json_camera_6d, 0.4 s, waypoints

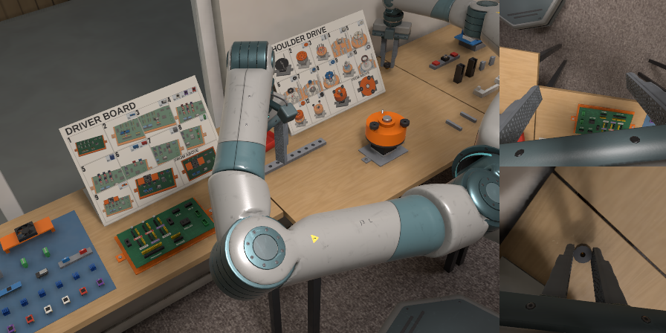R 523 -392 1899, 8 74 67, 91 22 -35, 26. L 23 18 1015, 8 75 66, -63 55 -55, 128. Base. Camera 1046, -8 -74 -66
{"right": {"position": [0.523, -0.392, 1.899], "rotation": [0.406, -0.637, 0.655, 0.910, 0.220, -0.351], "gripper": 0.026}, "left": {"position": [0.023, 0.018, 1.015], "rotation": [0.773, 0.373, -0.513, -0.630, 0.552, -0.547], "gripper": 0.128}, "base": [0.000, 0.000, 0.000]}

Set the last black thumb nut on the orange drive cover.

{"right": {"position": [0.516, -0.472, 1.807], "rotation": [0.367, -0.646, 0.669, 0.927, 0.192, -0.323], "gripper": 0.000}, "left": {"position": [0.023, 0.018, 1.015], "rotation": [0.773, 0.374, -0.513, -0.630, 0.553, -0.546], "gripper": 0.128}, "base": [0.000, 0.000, 0.000]}
